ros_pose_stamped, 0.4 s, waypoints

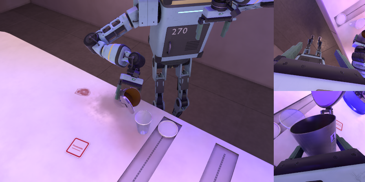R 415 -425 144, 63 -38 -67, -4 -88 47, 93. L 365 -27 432, 0 0 -100, 0 -100 0, 110. Camera 1053 -491 857, -69 13 -71, 19 98 0
right_pose: {position: {x: 0.4155, y: -0.4249, z: 0.1436}, orientation: {x: 0.912, y: 0.065, z: 0.330, w: 0.234}}
right_gripper: {position: 0.0934}
left_pose: {position: {x: 0.3646, y: -0.0268, z: 0.4324}, orientation: {x: -1.000, y: 0.000, z: 0.000, w: 0.000}}
left_gripper: {position: 0.1100}

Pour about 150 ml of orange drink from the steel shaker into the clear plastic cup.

right_pose: {position: {x: 0.4191, y: -0.4224, z: 0.1457}, orientation: {x: 0.915, y: 0.074, z: 0.317, w: 0.239}}
right_gripper: {position: 0.0834}
left_pose: {position: {x: 0.3643, y: -0.0264, z: 0.4324}, orientation: {x: -1.000, y: 0.000, z: 0.000, w: 0.000}}
